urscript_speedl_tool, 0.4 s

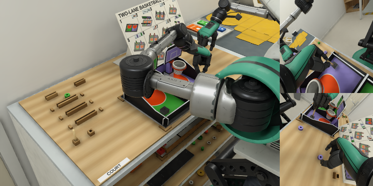R 331 636 1149, 4 100 -6, -83 0 -56, 25, tips 15 19 125, 15 75 126, 6 43 74, -10 40 66, -21 39 59. L 253 606 907, 9 99 -4, -94 7 -34, 0, tips 15 -38 124, 16 -56 125, 7 -45 64, -10 -42 57, -22 -41 51. Base. Camera 707, 0 62 78, 100 0 0

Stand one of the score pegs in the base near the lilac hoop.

speedl(in_tool([0.000, 0.000, 0.000, 0.00, 0.00, 0.00]), a=5) # right
rq_move(190) # right
set_thumb([0.000, 0.000, 0.000]) # right
set_index([0.000, 0.000, 0.000]) # right
set_middle([0.000, 0.000, 0.000]) # right
set_ring([0.000, 0.000, 0.000]) # right
set_little([0.000, 0.000, 0.000]) # right
speedl(in_tool([-0.002, 0.001, 0.005, 0.00, 0.00, 0.00]), a=5) # left
rq_move(255) # left
set_thumb([0.000, 0.000, 0.000]) # left
set_index([0.000, 0.000, 0.000]) # left
set_middle([0.000, 0.000, 0.000]) # left
set_ring([0.000, 0.000, 0.000]) # left
set_little([0.000, 0.000, 0.000]) # left
set_base([0.000, 0.000, 0.000])
